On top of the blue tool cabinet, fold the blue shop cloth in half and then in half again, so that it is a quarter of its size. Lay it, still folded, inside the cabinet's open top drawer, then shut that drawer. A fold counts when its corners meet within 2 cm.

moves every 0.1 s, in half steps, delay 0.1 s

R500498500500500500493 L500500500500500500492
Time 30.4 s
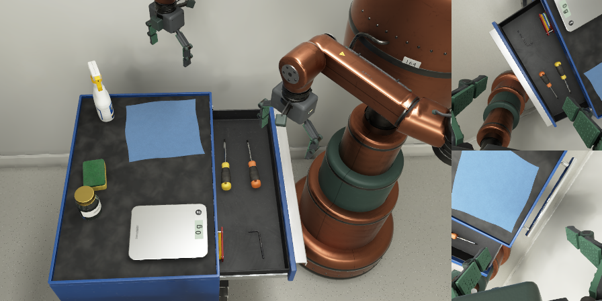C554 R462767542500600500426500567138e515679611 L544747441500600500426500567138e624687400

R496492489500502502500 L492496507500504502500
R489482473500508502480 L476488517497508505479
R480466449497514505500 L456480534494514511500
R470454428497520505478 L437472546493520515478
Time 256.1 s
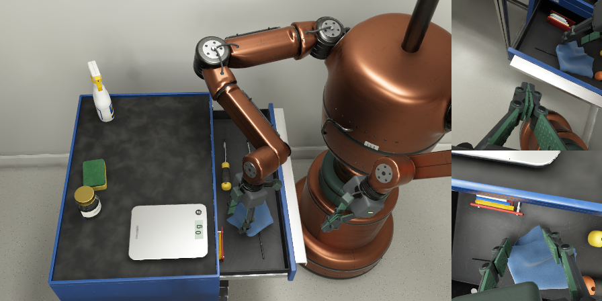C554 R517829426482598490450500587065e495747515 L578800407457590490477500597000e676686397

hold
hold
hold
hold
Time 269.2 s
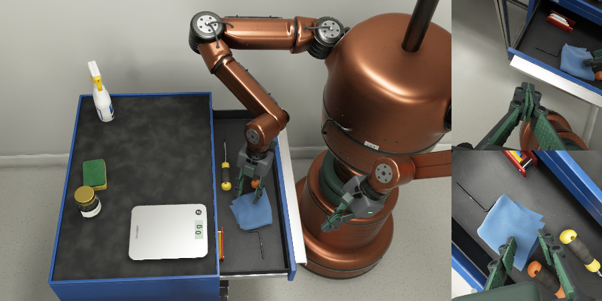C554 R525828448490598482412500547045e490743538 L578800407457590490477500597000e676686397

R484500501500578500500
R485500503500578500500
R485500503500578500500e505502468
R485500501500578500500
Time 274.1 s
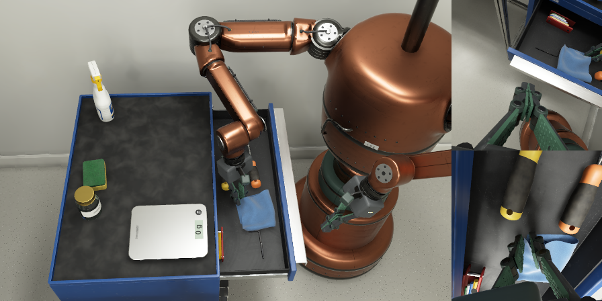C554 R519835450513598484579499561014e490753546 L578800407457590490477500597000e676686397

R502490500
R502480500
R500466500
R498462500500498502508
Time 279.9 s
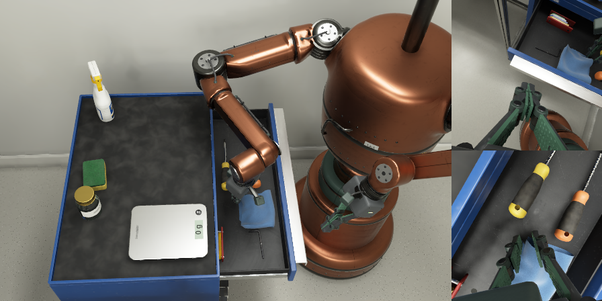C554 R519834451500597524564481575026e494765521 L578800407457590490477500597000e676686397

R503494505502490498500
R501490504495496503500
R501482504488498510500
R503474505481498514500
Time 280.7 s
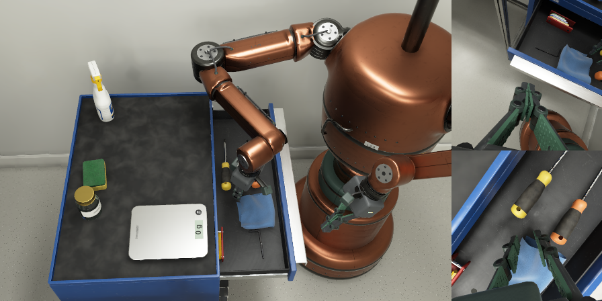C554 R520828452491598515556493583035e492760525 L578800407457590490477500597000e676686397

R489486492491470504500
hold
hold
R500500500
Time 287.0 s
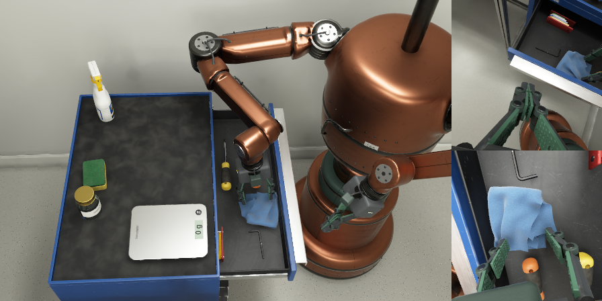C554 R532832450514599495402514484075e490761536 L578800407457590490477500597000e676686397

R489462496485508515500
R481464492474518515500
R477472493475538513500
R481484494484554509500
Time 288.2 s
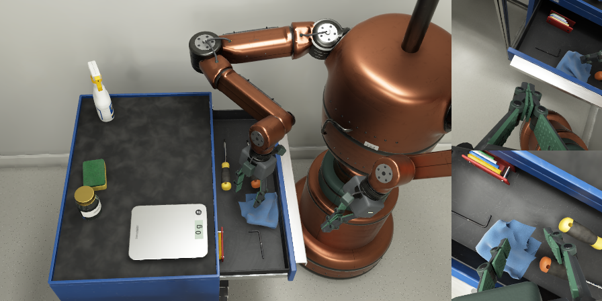C554 R524825447486598486433501574071e490760535 L578800407457590490477500597000e676686397

R486500497502584502500
R486500497502584502500
R486502497502586502500
R486502497502580502500e507504465
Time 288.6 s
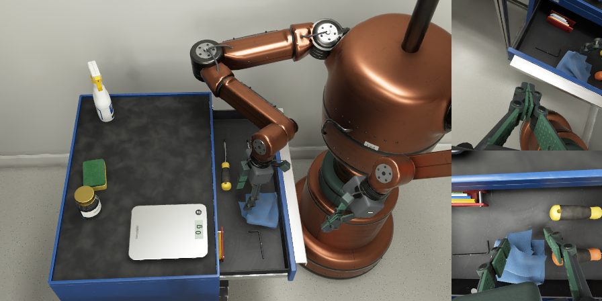C554 R522825446480598495477500597071e492762529 L578800407458590490477500597000e676686397

R490500498500556500500
R494498499500530500500
hold
hold
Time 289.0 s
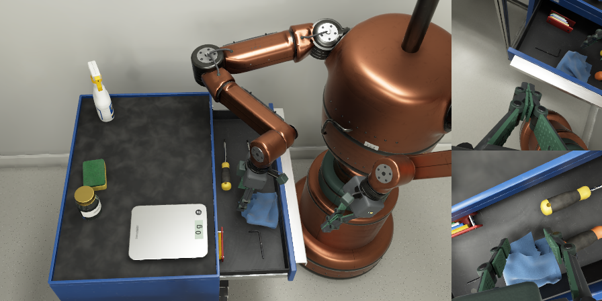C554 R520825446480598502509500600071e493763524 L578800407457590490477500597000e676686397

hold
R500506498500494500487
R501510496498488498474
R501514494499486496500
R500514492499486496467
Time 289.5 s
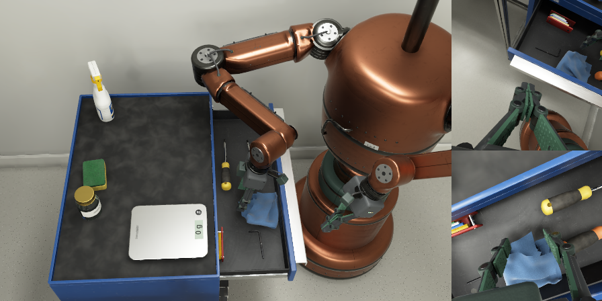C554 R520826445480598502507500600065e493763524 L578800407457590490477500597000e676686397

R500516492499486496500
R499518494499486496480
R501520496499488496500
R498522498
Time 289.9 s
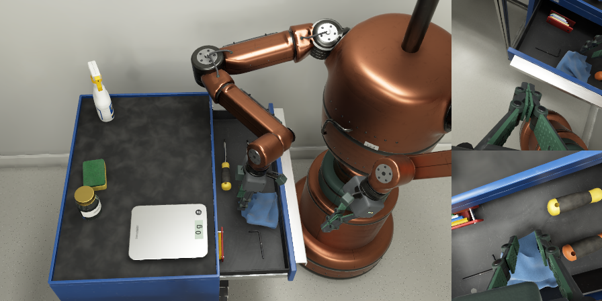C554 R520829444483598500498500600031e493765525 L578800407457590490477500597000e676686397

R500524498500496498500
R500526498
R500524500500498500500
R500520500
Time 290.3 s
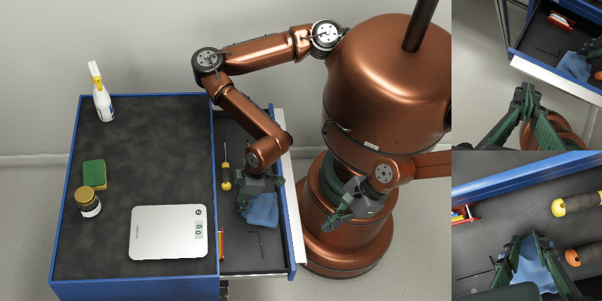C554 R520833443484599499495500600029e493767525 L578800407457590490477500597000e676686397

hold
R502508502500500500494
R500508500
R500508498502500500490
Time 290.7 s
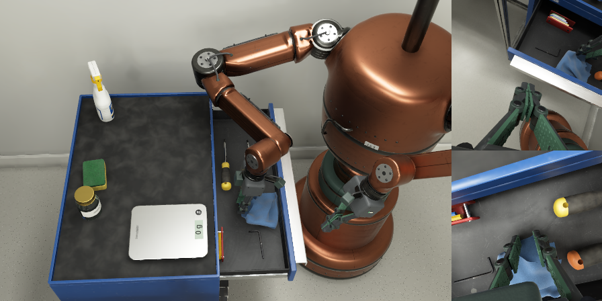C554 R520835443484599498494501600028e493768525 L579800407457590490477500597000e676686397

R500508498
R501508496502500500494
R501508496
R501508496500500498492
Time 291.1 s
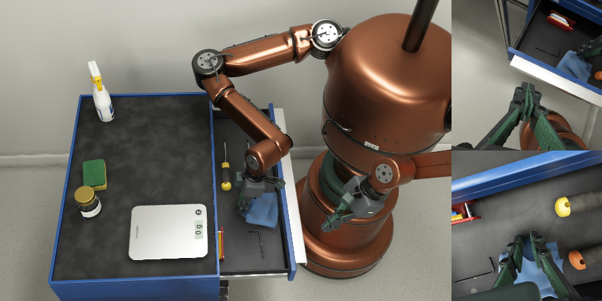C554 R520835442484599498494501600015e493768525 L579800407457590490477500597000e676686397

R501508494500500498493
R502510492500500500495
R502508492502500500500
R501508494
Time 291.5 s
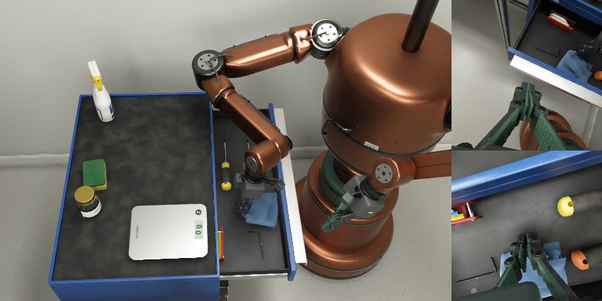C554 R520835441484599498494501600004e494768524 L578800407457590490477500597000e676686397

R501510496
R500510498
R500508498
R500506500
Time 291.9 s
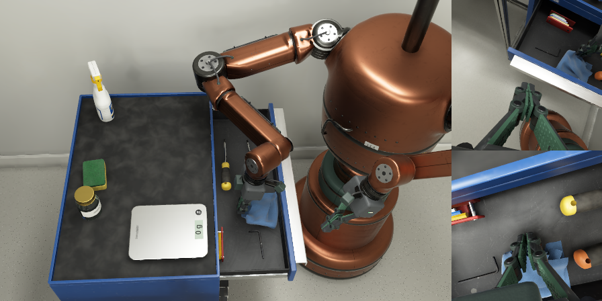C554 R520835440484599499494500600004e494768522 L579800407457590490477500597000e676686397

R504492501
R507476504
R509458506
R509448506500500500495
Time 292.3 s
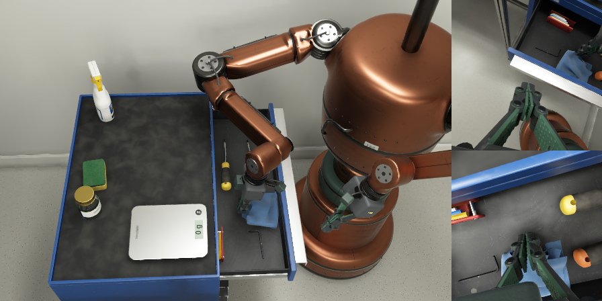C554 R521834440484599499494500600002e494768522 L578800407458590490477500597000e676686397

R509448506
R509456504500500500500
R507470504
hold
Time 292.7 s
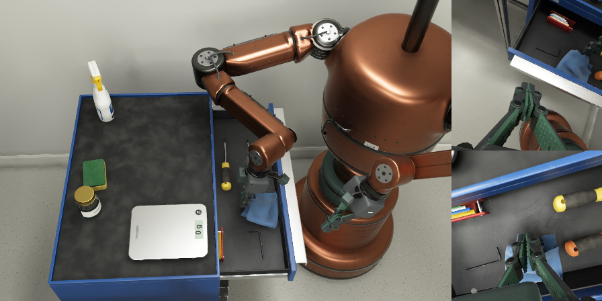C554 R522826441484599499494500600002e493764522 L578800407457590490477500597000e676686397

hold
hold
hold
hold
R504480501e498482500
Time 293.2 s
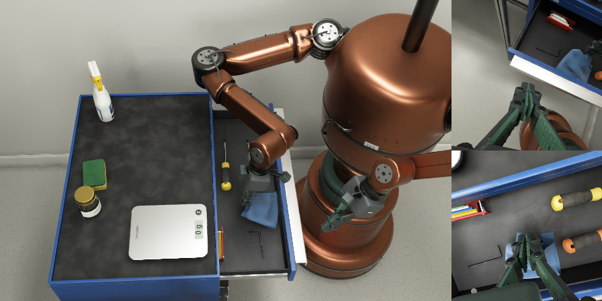C554 R523824441484599499494500600001e493763522 L578800407457590490477500597000e676686397

R506458501
R510436502
R512428502
R514424503e499434496
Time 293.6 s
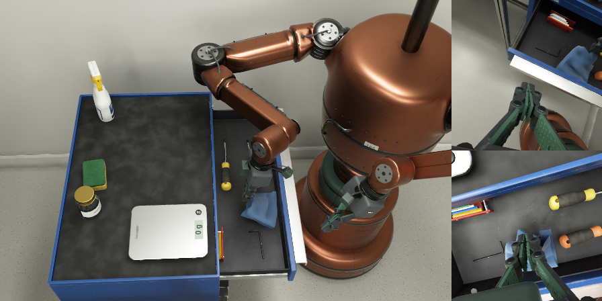C554 R524816442484599499494500600001e493759522 L578800407457590490477500597000e676686397

R512422500e501424494
R512422500500502498500e503428496
R512420500500502498500e505440495
R512422502e509428496
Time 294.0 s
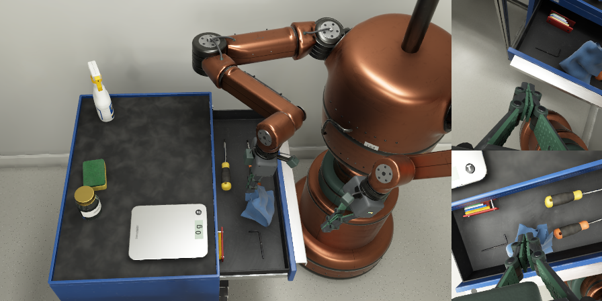C554 R526803442484599499494500600001e493748521 L579800407457590490477500597000e676686397

R512420502e511426496
R510418502502500502500e513422499
R506412501501500504500e516414499
R502406502500500508500e520416500
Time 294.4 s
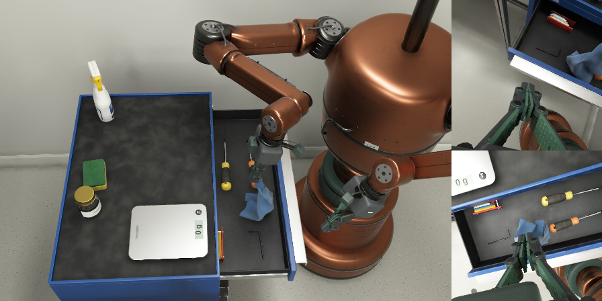C554 R528789442484599499495500600001e495736521 L578800407458590490477500597000e676686397

R498402502500500510500e524412503
R497400504500500510500e528414502
R495398503500500510500e533406509
R497396504500502510500e535410509
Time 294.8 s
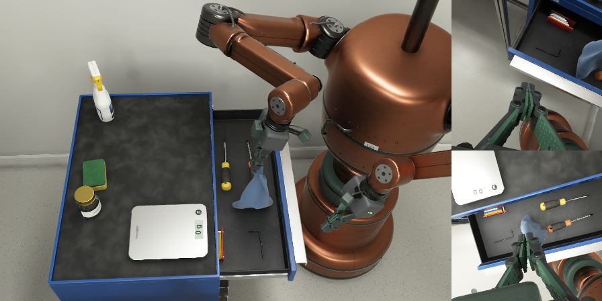C554 R527773442478598499495500600001e498721521 L578800407458590490477500597000e676686397

R497398504500500512500e539412510
R498398502500500512500e545410511
R496398501500500512500e548412514
R496396501500500512500e550416513
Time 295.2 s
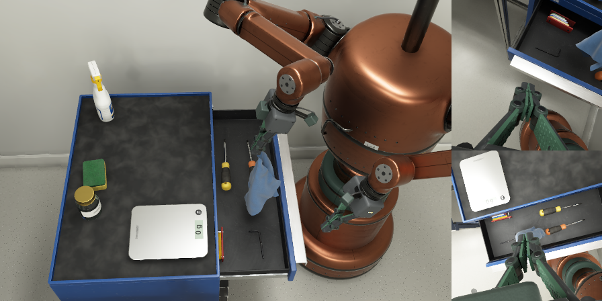C554 R527755443472596499495500600001e505705523 L578800407458590490477500597000e676686397

R496398501500500512500e554418515
R498398502500500512500e560418517
R495398503500500512500e558426516
R486400507499500514500e555434520
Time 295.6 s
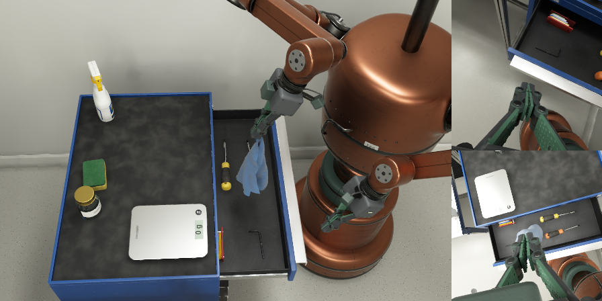C554 R526738443466594498495500600001e514691526 L578800407458590490477500597000e676686397

R475404513499500514500e548444522
R457416520500500512500e540454533
R439428526e523470537
R424450533e502490539
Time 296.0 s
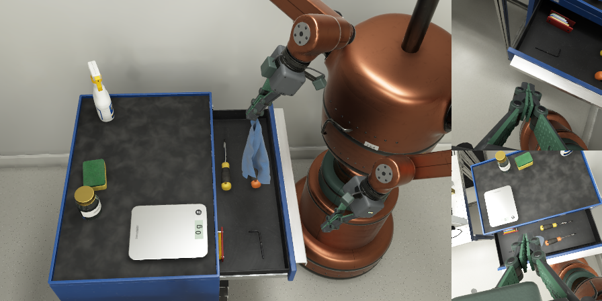C554 R521722445459591498495500600002e523680530 L579800407457590490477500597000e676686397

R415466537
R410484538
R408490540
R408494540
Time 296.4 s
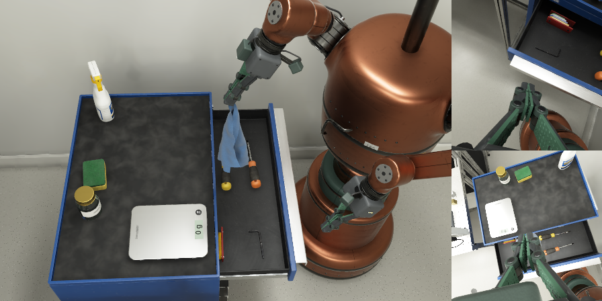C554 R506716451459591498495500600002e521680537 L578800407457590490477500597000e676686397

R408496540
R408496540e480520535
R408496540e483518533
R408496540
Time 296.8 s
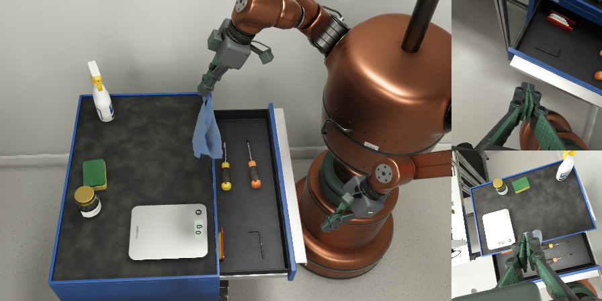C554 R490715457459591498495500600002e516685543 L578800407457590490477500597000e676686397

R408496540
R408496540
R412496539
R428496532
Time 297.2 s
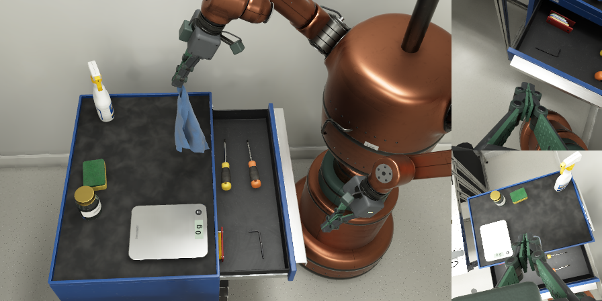C554 R474715464459591498495500600001e513688547 L578800407457590490477500597000e676686397

R448496524
R471498512
R489498506
hold
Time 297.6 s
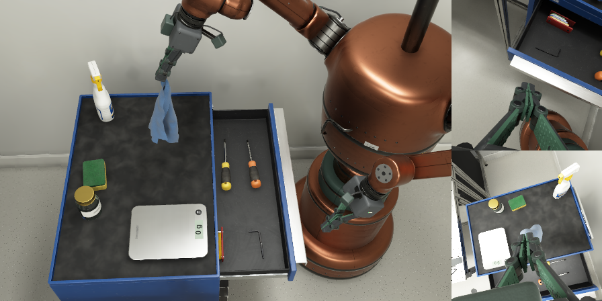C554 R465714467458591498495500600002e511691549 L578800407457590490477500597000e676686397

hold
hold
hold
hold
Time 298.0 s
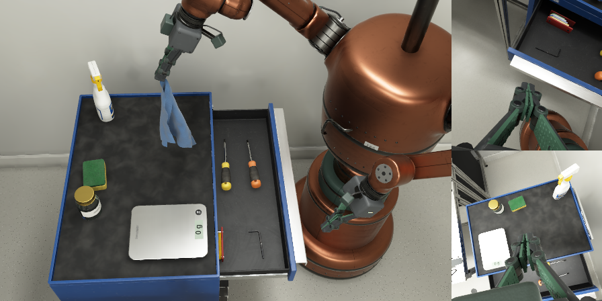C554 R465714468458591498495500600001e511691549 L578800407457590490477500597000e676686397

hold
hold
hold
hold
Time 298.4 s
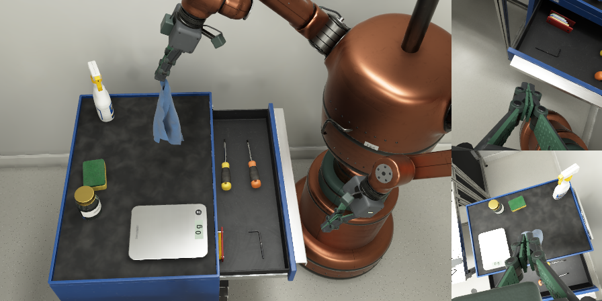C554 R465714468458591498495500600001e511691549 L578800407457590490477500597000e676686397

hold
hold
hold
hold
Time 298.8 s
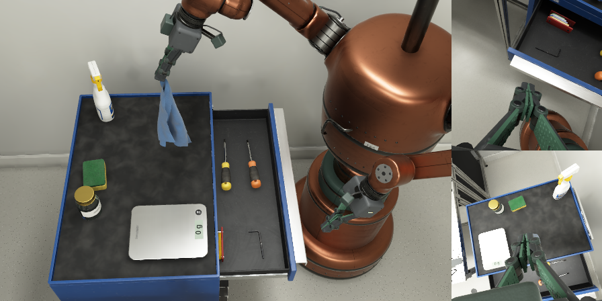C554 R465714468458591498495500600001e511691549 L578800407457590490477500597000e676686397

hold
hold
hold
hold
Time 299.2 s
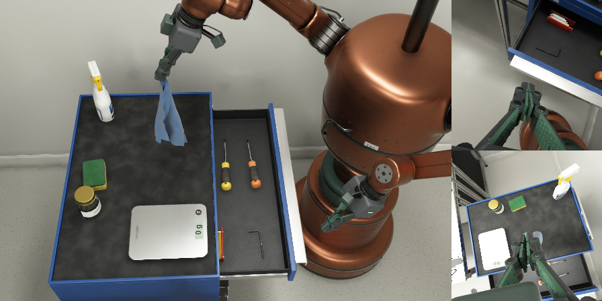C554 R465714468458591498495500600001e511691549 L578800407457590490477500597000e676686397

hold
hold
hold
hold
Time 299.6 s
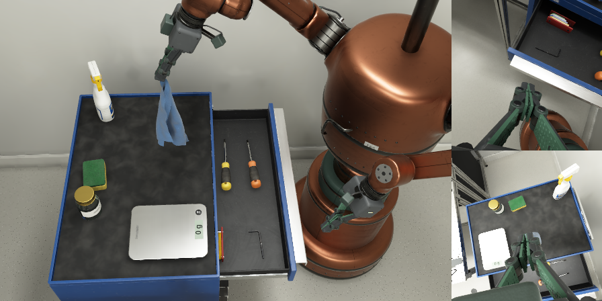C554 R465714467458591498495500600001e511691549 L578800407457590490477500597000e676686397

hold
hold
hold
hold
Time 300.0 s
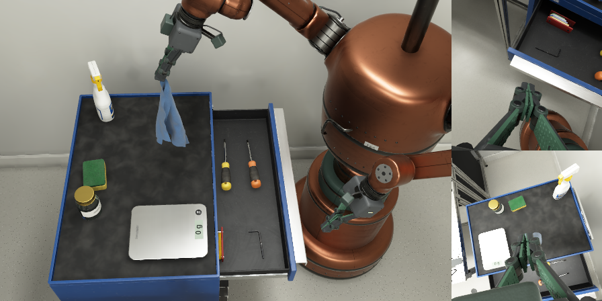C554 R465714467458591498495500600001e511691549 L578800407457590490477500597000e676686397

hold
hold
hold
hold
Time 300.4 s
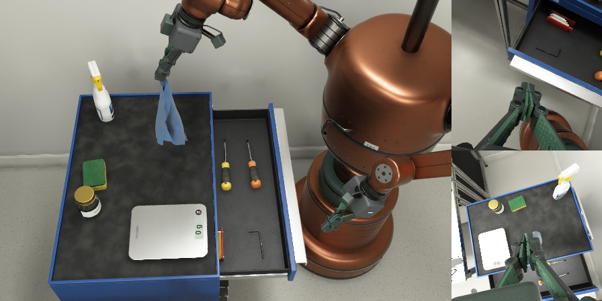C554 R465714467458591498495500600001e511691549 L578800407457590490477500597000e676686397

hold
hold
hold
hold
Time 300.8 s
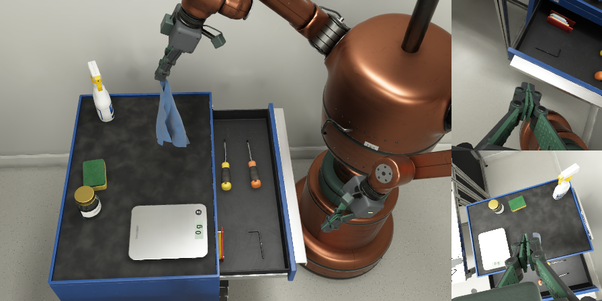C554 R465714467458591498495500600001e511691549 L578800407457590490477500597000e676686397

hold
hold
hold
hold
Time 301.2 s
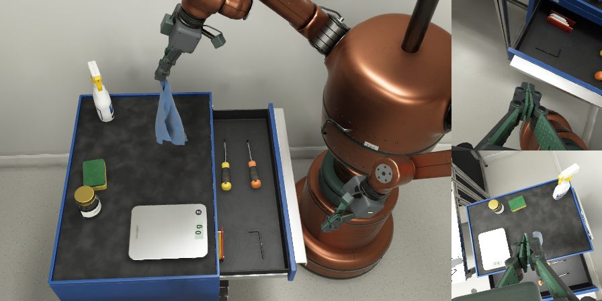C554 R465714468458591498495500600001e511691549 L578800407457590490477500597000e676686397

hold
hold
hold
hold
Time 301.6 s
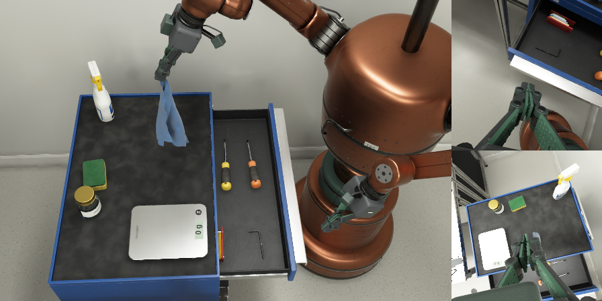C554 R465714468458591498495500600001e511691549 L578800407457590490477500597000e676686397

hold
hold
hold
hold
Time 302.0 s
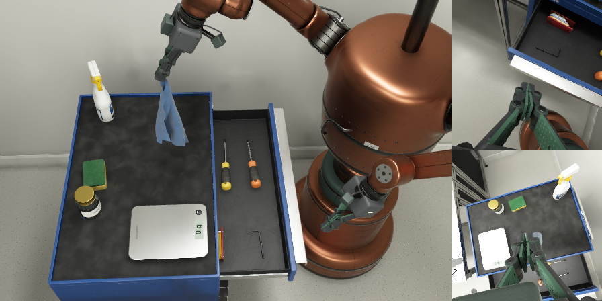C554 R465714468458591498495500600001e511691549 L578800407457590490477500597000e676686397

hold
hold
hold
hold
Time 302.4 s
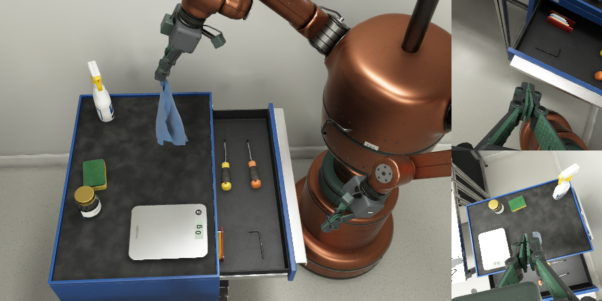C554 R465714467458591498495500600001e511691549 L578800407457590490477500597000e676686397

hold
hold
hold
hold
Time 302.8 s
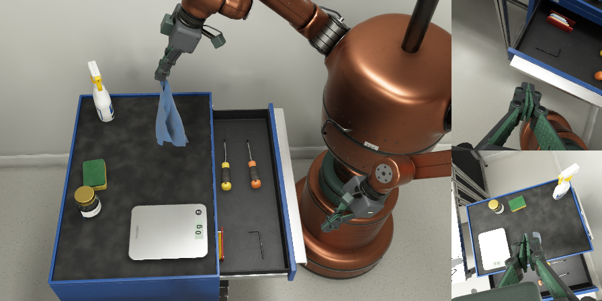C554 R465714467458591498495500600001e511691549 L578800407457590490477500597000e676686397

hold
hold
hold
hold
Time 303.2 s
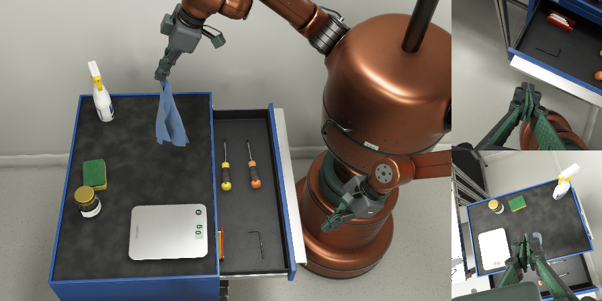C554 R465714468458591498495500600001e511691549 L578800407457590490477500597000e676686397

hold
hold
hold
hold
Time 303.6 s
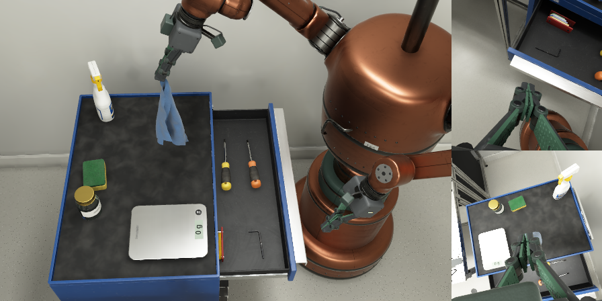C554 R465714467458591498495500600001e511691549 L578800407457590490477500597000e676686397

hold
hold
hold
hold
hold
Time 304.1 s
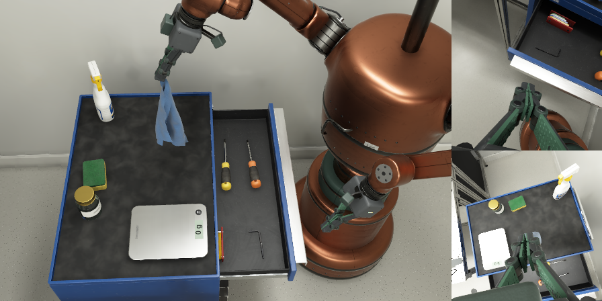C554 R465714467458591498495500600001e511691549 L578800407457590490477500597000e676686397

hold
hold
hold
hold
